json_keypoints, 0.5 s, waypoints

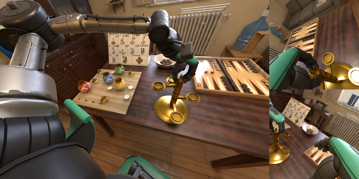R 512 -229 346, -10 37 -92, 73 66 19, 96, tips 15 -12 123, 21 106 124, 4 106 125, -13 107 122, -28 104 102. L 476 82 219, 0 1 -100, -74 68 0, 18, tips 16 -29 124, 23 -63 125, 6 -62 125, -10 -42 56, -22 -41 51. Base. Head 35 37. Camera 154 51 476, 52 46 -72, 57 -81 -11
{"right": {"points": [523.6, -273.2, 457.2, 469.4, -266.6, 335.6, 554.3, -190.6, 357.2], "thumb": [15.0, -12.0, 123.1], "index": [21.1, 105.6, 124.2], "middle": [4.0, 106.2, 125.3], "ring": [-12.5, 106.7, 121.6], "little": [-28.1, 104.4, 102.2]}, "left": {"points": [475.8, 80.6, 339.1, 462.2, 94.9, 219.2, 490.5, 68.8, 219.0], "thumb": [15.6, -29.1, 124.2], "index": [23.4, -63.3, 125.5], "middle": [5.9, -61.8, 125.4], "ring": [-10.4, -42.1, 56.0], "little": [-21.8, -41.2, 51.2]}, "base": [0.0, 0.0, 0.000], "head": [0.619, 0.647]}

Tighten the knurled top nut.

{"right": {"points": [523.4, -273.1, 457.2, 469.3, -266.6, 335.7, 554.2, -190.6, 357.2], "thumb": [14.9, -11.9, 123.1]}, "left": {"points": [477.0, 81.3, 339.6, 479.3, 93.7, 219.7, 475.0, 70.8, 219.5], "thumb": [16.2, -46.1, 119.2], "index": [22.7, -54.2, 122.2], "middle": [5.6, -53.3, 121.5], "ring": [-10.6, -42.1, 55.7], "little": [-21.6, -41.7, 50.6]}, "base": [0.0, -0.1, 0.000]}
